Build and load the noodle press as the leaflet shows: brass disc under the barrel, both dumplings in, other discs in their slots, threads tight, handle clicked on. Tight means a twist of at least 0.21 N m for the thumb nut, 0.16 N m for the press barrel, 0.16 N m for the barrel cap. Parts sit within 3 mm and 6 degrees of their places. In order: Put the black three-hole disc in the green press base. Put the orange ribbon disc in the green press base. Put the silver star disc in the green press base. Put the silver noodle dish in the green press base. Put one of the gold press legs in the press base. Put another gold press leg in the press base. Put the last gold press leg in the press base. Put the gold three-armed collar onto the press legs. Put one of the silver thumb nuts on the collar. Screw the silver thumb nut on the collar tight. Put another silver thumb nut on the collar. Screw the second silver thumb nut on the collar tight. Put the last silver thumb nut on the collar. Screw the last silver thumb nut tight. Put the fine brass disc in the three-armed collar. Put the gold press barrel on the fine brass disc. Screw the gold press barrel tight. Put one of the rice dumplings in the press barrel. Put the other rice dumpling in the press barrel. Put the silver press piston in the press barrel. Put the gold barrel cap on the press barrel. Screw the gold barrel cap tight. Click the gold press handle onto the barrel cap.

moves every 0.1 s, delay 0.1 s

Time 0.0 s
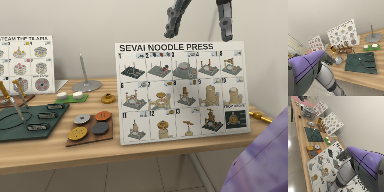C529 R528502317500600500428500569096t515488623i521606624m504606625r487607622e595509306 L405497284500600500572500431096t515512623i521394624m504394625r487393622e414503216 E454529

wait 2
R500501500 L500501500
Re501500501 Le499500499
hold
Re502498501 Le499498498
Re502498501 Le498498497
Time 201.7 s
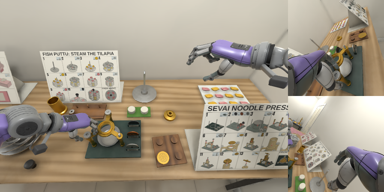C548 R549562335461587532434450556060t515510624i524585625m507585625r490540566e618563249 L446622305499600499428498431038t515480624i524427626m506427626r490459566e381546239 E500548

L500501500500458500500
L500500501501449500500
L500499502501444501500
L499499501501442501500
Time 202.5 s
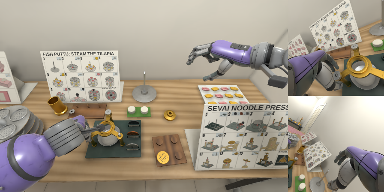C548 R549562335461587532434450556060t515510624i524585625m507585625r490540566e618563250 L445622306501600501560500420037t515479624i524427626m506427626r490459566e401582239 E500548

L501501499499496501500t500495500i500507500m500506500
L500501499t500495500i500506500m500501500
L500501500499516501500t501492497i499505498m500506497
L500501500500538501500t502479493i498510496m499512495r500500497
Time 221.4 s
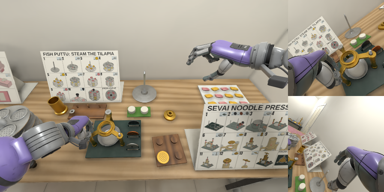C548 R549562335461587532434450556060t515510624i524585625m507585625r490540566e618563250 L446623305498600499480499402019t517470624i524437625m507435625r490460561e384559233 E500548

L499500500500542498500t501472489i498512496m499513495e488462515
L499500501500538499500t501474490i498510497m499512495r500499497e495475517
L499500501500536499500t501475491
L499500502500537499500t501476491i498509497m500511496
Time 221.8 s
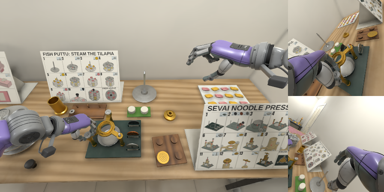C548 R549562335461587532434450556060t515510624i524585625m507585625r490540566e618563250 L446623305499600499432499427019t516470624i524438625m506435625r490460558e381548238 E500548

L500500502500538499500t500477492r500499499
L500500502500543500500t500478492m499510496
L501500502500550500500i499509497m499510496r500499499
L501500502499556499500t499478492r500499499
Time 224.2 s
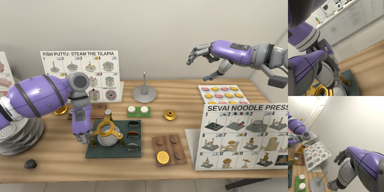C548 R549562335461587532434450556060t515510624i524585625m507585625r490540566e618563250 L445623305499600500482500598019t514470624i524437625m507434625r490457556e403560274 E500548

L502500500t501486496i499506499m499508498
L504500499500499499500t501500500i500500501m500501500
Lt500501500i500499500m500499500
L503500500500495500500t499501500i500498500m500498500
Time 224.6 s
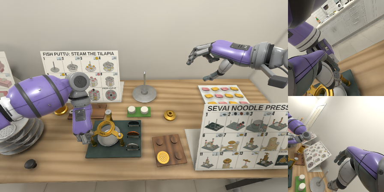C548 R549562335461587532434450556060t515510624i524585625m507585625r490540566e618563250 L445623305500600500481500598023t515473624i524436626m507434625r490457556e403560274 E500548

L502500500500476500500t498500499i500498499m500497499
L501500500500455500500t499501500i500498500m500497500
L499500499500445500500t500506500i499493500m500494501r500501504
L499500499500441500500t501507500i500493500m500496501r500503506
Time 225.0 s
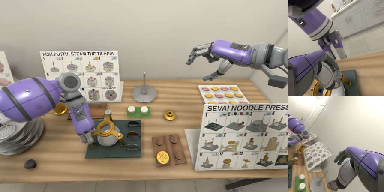C548 R549562335461587532434450556060t515510624i524585625m507585625r490540566e618563249 L446623305499600500442500581028t514475624i524433625m507430625r490457556e399560269 E500548

L499500499501442499500t501505500r500502507e470485460
L500499500501442499500t501501500r500501506
L500499500501442500500
L499500500501443500500r500500502
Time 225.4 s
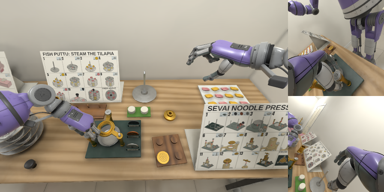C548 R549562335461586532434450556060t515510624i524585625m507585625r490540566e618563249 L446623305499600499401499511039t515480624i524427625m507426626r490460564e388555253 E500548

L498500502501450499500m498503499r500500501
L497499505502457499500m497505498
L496499508502461500500m496507498
L495499510502462501500m494508498e497498487
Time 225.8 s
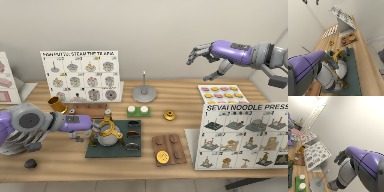C548 R549562335461586532434450556060t515510624i524585625m507585625r490540566e618563250 L447623303500600497415499448040t515480624i524427625m512422626r490460566e381548242 E500548

L493499511503462501500m493509498e500508485
L491499512503461502500m492509498e503518484
L492501509501455502500m494504499e508532485
L498501502501447501500m499498501e517548487
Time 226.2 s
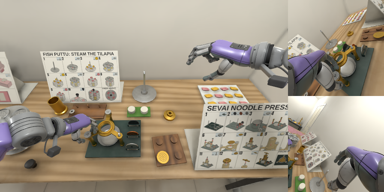C548 R549563335461587532434450556060t515510624i524585625m507585625r490540566e619563249 L446623305500600498461498408035t515480624i524428625m505431624r490460566e383554234 E500548

L499500500502442501500m501496501
L499500500502441501500i499499501m502498501
L500500501501455501500t500495500i500505500m501505500
L500499501500479501500t500489500i500511500m500511500
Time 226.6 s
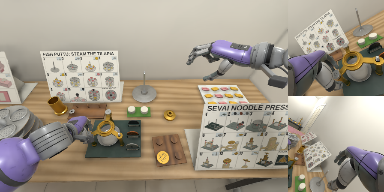C548 R549562335461587532434450556060t515510624i524585625m507585625r490540566e618563250 L446623305501600500530500405037t515479624i524427625m506428625r490460566e392573233 E500548

Lt500489500i500512500m500511500
L500500499500501501500t500498500i500502500m500500499
L500501499500516501500t501492497i499501498m500504497r500500499
L500501499499538501500t502478491i498508496m499511494r500500497
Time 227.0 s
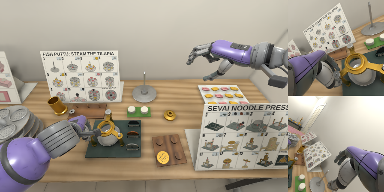C548 R549562335461587532434450556060t515510624i524585625m507585625r490540566e618563250 L446622305500600500537500407023t515472624i524435626m506433625r490460566e397579234 E500548

L500500499499553500500t503468485i498515494m499517492e461438499
L500500499499559499500t502470487r500500497
L500500500500552499500t502470487i498516495m500518493r500500497e479449510
L501499500500543499500e488463513
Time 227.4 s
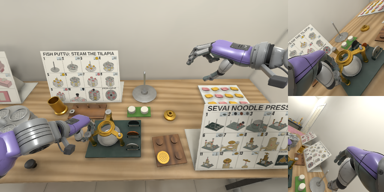C548 R549562335461587532434450556060t515510624i524585625m507585625r490540566e619563250 L446623305499600499464499407018t517469623i524436624m505434624r490460562e384558233 E500548

L500499500500537499500t502469486r500499497
L500500501500535499500i497514495e499488513
L500500501500535499500
L501500501500536499500t501468486r500499498
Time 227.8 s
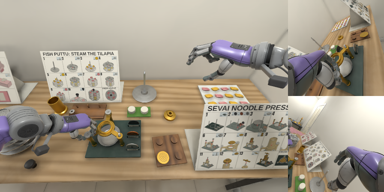C548 R549562335461587532434450556060t515510624i524585625m507585625r490540566e618563250 L445623305499600500418499443018t518470623i523437624m505436624r490459559e381547240 E500548

L501500500499537500500
L502500500500537500500
L502500500500537499500t497468486r500499499
L502500500499537499500
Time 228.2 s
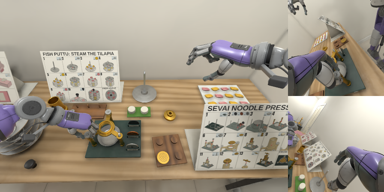C548 R549562335461587532434450556060t515510624i524585625m507585625r490540566e618563250 L445623305500600501400500491018t521470624i523437624m505437624r490458557e385553247 E500548

L502500499499538500500t494468485m501514494r500499499
L502500499500537501500
L502500500500537501500
L501500500499534501500t491468485i499512495
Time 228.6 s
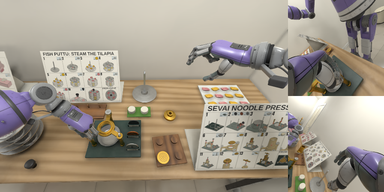C548 R549562335462587532434450556060t515510624i524585625m507585625r490540566e619563250 L445623305500600501407500536017t523470623i523438624m506438624r490457556e389558254 E500548

L502500501500525500500
L502500502500517500500t488469486i499510497
L503499503500514500500
L504499504500513501500t487471486i499507498m499515493e508500513
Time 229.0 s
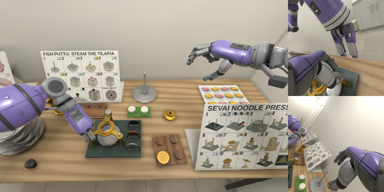C548 R549562335462587532434450556060t515510624i524585625m507585625r490540566e619563250 L445623305500600500423500564012t523467622i523442623m507437624r490457556e394561261 E500548

L504500504500513501500e507498513
L505500503501516500500t485473487e509498514
L505499503501525500500e513501518
L506499504501530500500t497470486i498512496m498519492
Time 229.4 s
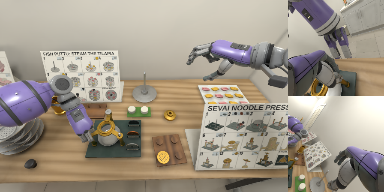C548 R549562335462587532434450556060t515510624i524585625m507585625r490540566e619563250 L445623305500600500439500579009t523464622i523444623m507437624r490457556e396560266 E500548

L507499505500524500500
L507498504500517500500
L505499506501513500500t492488494m500516493
L505499506501512500500t491491497i498508498m500513495
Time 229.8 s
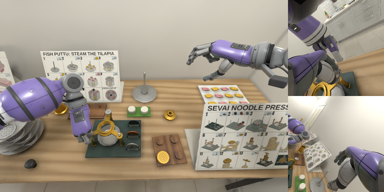C548 R549562335461587532434450556060t515510624i524585625m507585625r490540566e619563250 L445623304500600499469501595000t528449617i523446623m506442624r490457556e401561272 E500548

L505499506501512500500t490496499i499506499m500511496
L504499506501510500500t489501501i499503499m500507497
Lt488506503i500501500m500505498
L504499507502502501500t487510504i500499500m500503499
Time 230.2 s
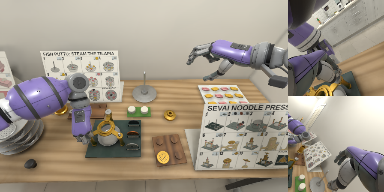C548 R549562335461587532434450556060t515510624i524585625m507585625r490540566e619563250 L445623304500600498481502598000t529448618i523445624m506443624r490457556e403561273 E500548

Lt487513505i500499500m500502499
L504499506501500500500t486514506i500499501m500501500r500500501
Lt486516506r500501502
Li501500500m500501500r500502503
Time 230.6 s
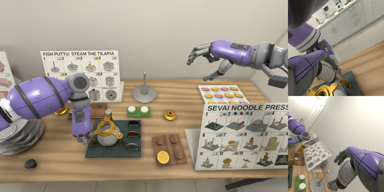C548 R549562335461587532434450556060t515510624i524585625m507585625r490540566e619563250 L445623304500600499482501598000t529448618i523442625m506442625r490457556e403561274 E500548

L501500501500500500500t486517506r500502504
Lm500500499
Lt487514506i500501500m500502500r500500502
Lm500499500r500500502
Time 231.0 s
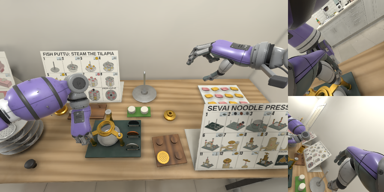C548 R549562335461587532434450556060t515510624i524585625m507585625r490540566e619563250 L445623303500600498482502598000t527451619i524441625m506443625r490459561e402561273 E500548

hold
L503501505t489515505i500500499m500498500
L505501508502500500500t490521506i500494500m500493501r500500502
L505500508502499500500t489527506i501488500m500487500r500501503
Lt489530506i500488500m500487500r500501503
L504499507501487501500t485535507
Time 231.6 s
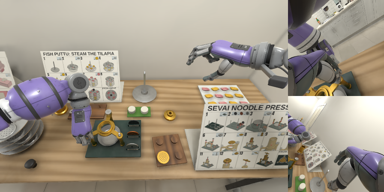C548 R549562335461587532434450556060t515510624i524585625m507585625r490540566e619563250 L445623304500600499481501598003t529451618i524432625m506432625r490460564e403561273 E500548

L504500508502465501500t482540506r500500501
L504501508502448500500t479543506
L504502508502443499500t476544504e475494469
L501502503499441500500t488515499e472489463
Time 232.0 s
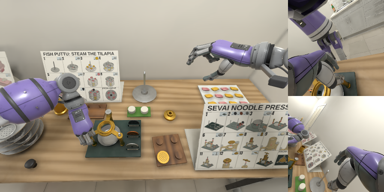C548 R549562335461587532434450556060t515510624i524585625m507585625r490540566e619563250 L446623305500600500435500576046t513488624i524427625m506427625r490460566e395560264 E500548

L499500500500440500500t503491500
L498499498500453500500t508492501i500505500m500505500
L499499498500476500500t507490501i500510500m500511500
Lt503489500i500511500m500509500
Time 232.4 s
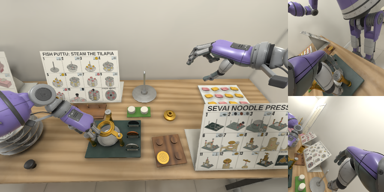C548 R549562335461586532434450556060t515510624i524585625m507585625r490540566e618563250 L446623305499600500402499517046t512489624i524428625m506428625r490460566e387555252 E500548

Lt501487500i500505500m500496500
L499500500500501499500t500488500i500505500
Lt500489500i500503500
L500500500t500497500i500501500m500501500
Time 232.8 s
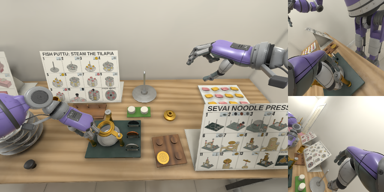C548 R549562335461587532434450556060t515510624i524585625m507585625r490540566e618563249 L446622305500600500401500513027t515476624i524438625m506430625r490460566e387555251 E500548

Lt502488496i498507497m500510497r500500499
Lt503475491i497514495m500516495r500500497
L501500500500508500500t504465485i497519492m499517493
L501500500500521500500m499511495r500500497
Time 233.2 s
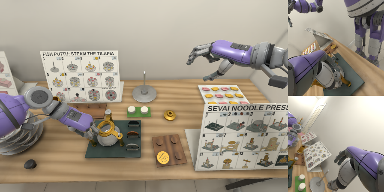C548 R549562335461587532434450556060t515510624i524585625m507585625r490540566e618563249 L446623305500600500401500514020t515473624i524439625m506437623r490460564e387555252 E500548

L501500500500531500500t504465485i496520492m500513495r500500497
L502499500500535500500
L502500500500535501500r500500497
L501500499500536501500t497466485i496521491
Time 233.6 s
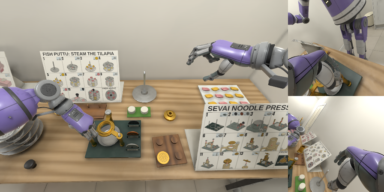C548 R549562335461587532434450556060t515510624i524585625m507585625r490540566e618563249 L446623305500600500416500554018t522472624i523439625m506439623r490460560e393560261 E500548

L500500500500531500500t494466486m500510496r500499497
L500500500500522500500t491466486i498522491e511500516
L500500500500516501500t489467486
L501500501500513500500t487468486r500499499
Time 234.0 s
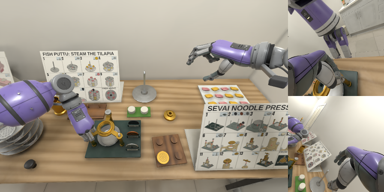C548 R549562335461587532434450556060t515510624i524585625m507585625r490540566e618563250 L445623305500600500441500581015t526470623i522440625m506440623r490459557e398560267 E500548

L502500502500512500500
L503499502500512500500t486470486i497517493m500511495r500499499
L503499502500512500500
L504500503501513500500t484472487i498516493r500499499
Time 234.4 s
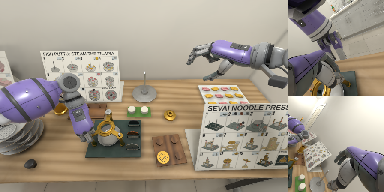C548 R549562335461587532434450556060t515510624i524585625m507585625r490540566e619563250 L445623305499600499453500588013t525469623i523442625m506439624r490458556e400561269 E500548

L505499503501513500500
L505499503501513499500t483474488
L506499503500512499500t496473489i498512495m499511495
L507499503501512499500
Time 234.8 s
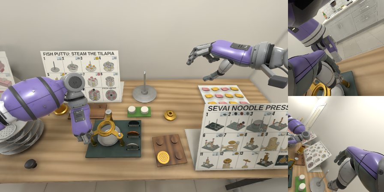C548 R549562335462587532434450556060t515510624i524585625m507585625r490540566e619563250 L444623305499600499471500596009t523466622i523446623m507438624r490457555e402561272 E500548

L508499503501510499500t496473488i497514495m499515494
Lt493479490
Lt492481492i496513495m500514495
Lt491484494i496511496m500512496
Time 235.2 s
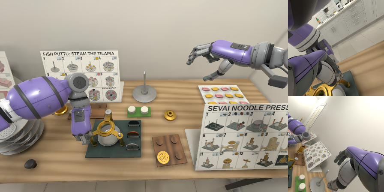C548 R549562335462587532434450556060t515510624i524585625m507585625r490540566e619563250 L444623305499600499481501598002t527460621i524447624m506439624r490457555e403561273 E500548

Lt491488496i497509497m500510497
L501500501500500500500t491490497i498508497m499509497
Lt491489497i498509497m499510497
Lt492488496i498509497
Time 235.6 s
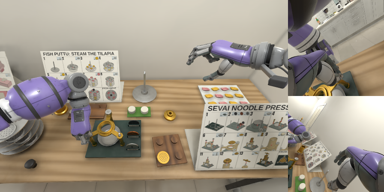C548 R549562335461587532434450556060t515510624i524585625m507585625r490540566e618563250 L443623304499600499482501598003t525461623i523448625m506439625r490457555e403561273 E500548

hold
L500500500500500500500
hold
Lt493487495i499508497m500511496
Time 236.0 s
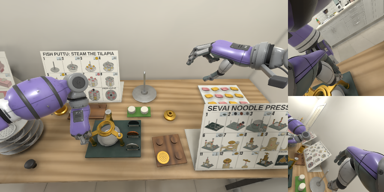C548 R549562335461587532434450556060t515510624i524585625m507585625r490540566e618563250 L443623304498600498482501598001t524461623i523450624m506440625r490457555e402561273 E500548

hold
hold
L500500501500500500500
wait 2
Li497508497
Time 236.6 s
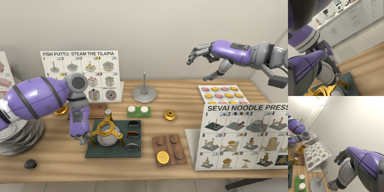C548 R549562335461587532434450556060t515510624i524585625m507585625r490540566e618563250 L443623304498600498482502598000t524460622i524450625m506441625r490457555e402561272 E500548

L503500502t495489496i498506497m500508496r500500501
L507500505502499499500t493499499i500497500m500501498r500501504
L510500506t491512502i502485501m500491500r500503507e503497505
L510499505502499499500t490520502i501482501m500487500r500501506e502494506
L508499504501491499500t489523503i500484500m500488500r500501506e498495501
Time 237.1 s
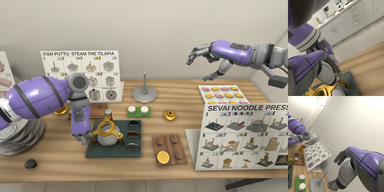C548 R549562335462587532434450556060t515510624i524585625m507585625r490540566e619563250 L444623305499600499481501598009t527462622i525441626m506435625r490459561e403561273 E500548

L506500502501470499500t487518501i499490500m500494500e488497488
L500501500500451500500t494506500r500501503
L498500499500442500500t499499500
L498500499500442500500t502496500
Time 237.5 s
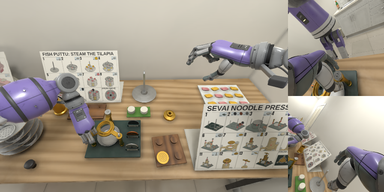C548 R549562335461587532434450556060t515510624i524585625m507585625r490540566e618563250 L446623305499600500437500578042t513484625i524428626m506427625r490460566e398559269 E500548

L500499500501442500500
L500499500501451499500t501494500i500506500m500504500
L500499500501472499500t500489500i500511500m500510500
Lt500488500i500512500m500512500
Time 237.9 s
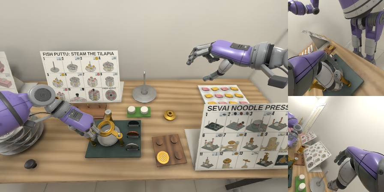C548 R549562335461586532434450556060t515510624i524585625m507585625r490540566e618563250 L446623305499600499401499515033t515477625i524431626m506429625r490460566e388555253 E500548

Lt500496500i500507500m500507500
L501500500500501499500i500502499m500501500
Lt501485496i498507498m499505498r500500499
L500501500t502471490i497513495m499511495r500500497
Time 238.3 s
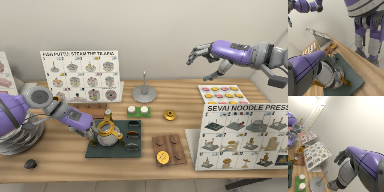C548 R549562335461587532434450556060t515510624i524585625m507585625r490540566e618563250 L446623305500600500401500513022t515474625i524439626m506436625r490460566e387554251 E500548

Lt504460482i497519492m499517491
Lr500500497
L501500501500505500500t505461483i496519493m499517492r500500497
L501500500500518500500r500500497
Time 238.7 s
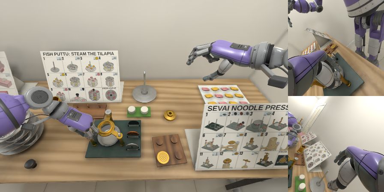C548 R549562335461587532434450556060t515510624i524585625m507585625r490540566e618563250 L445623305500600500401500515018t515472625i525440625m505437625r490460562e387555252 E500548

L502500501500530500500t504463483i496518493m500517492r500500497
L502500501500535500500t503465485i498518493m501515493r500499497
L502500500500535500500t499467486i498517493m501513494r500499497
L501500499500536500500t495469488m501511495
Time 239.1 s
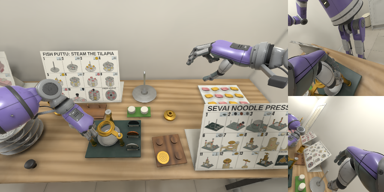C548 R549563335461587532434450556060t515510624i524585625m507585625r490540566e618563249 L446623305500600500414500552017t522471624i525439626m504440624r490459558e391558258 E500548

L500500499499532501500t491471489i496516494m501509496r500499498
L501499500500523500500t489473490i497514495
L501499501500516500500t487474490i497513495m501509496r500499499
L501500500500514500500t485475490r500498499
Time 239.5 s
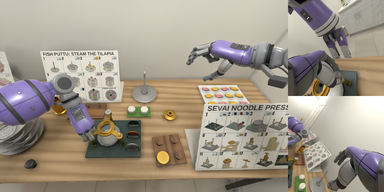C548 R549562335461587532434450556060t515510624i524585625m507585625r490540566e618563250 L445623305500600500442500581015t525469624i524440625m505439625r490458556e398561267 E500548

L502500501500513500500t485476491
L504499502500512500500t486475490m500511495
L504499502500512500500t485474489m500512495e506498510
L504499502500513500500
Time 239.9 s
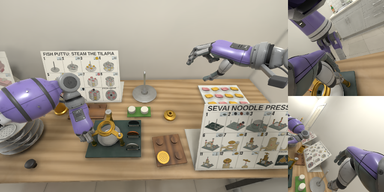C548 R549562335461587532434450556060t515510624i524585625m507585625r490540566e619563250 L445623305499600499454500589013t524468624i523442625m505438625r490456555e400561269 E500548

L501500500500500500500t483474488m501513494
hold
hold
Lt487476489i499505498m499515493
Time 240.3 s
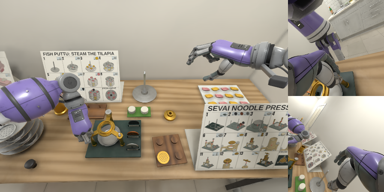C548 R549562335461587532434450556060t515510624i524585625m507585625r490540566e619563250 L444623304499600499455500589011t520467624i523446623m507437625r490456555e399560269 E500548

hold
L501500500500500500500
hold
Li500503499m500516493
Lt490477490i501499501m499517492
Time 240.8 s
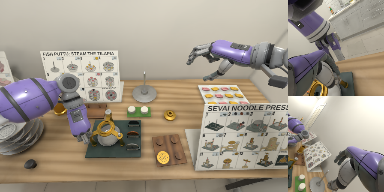C548 R549562335461587532434450556060t515510624i524585625m507585625r490540566e619563250 L443623304498600499455500589008t516466623i522450622m506436625r490456555e399560269 E500548

hold
Lt494488496i499503499m499509497
Lt500499500i499501499m501501500
Lt500501500i500499499m501499500
Lt499501499i500497500m500498499
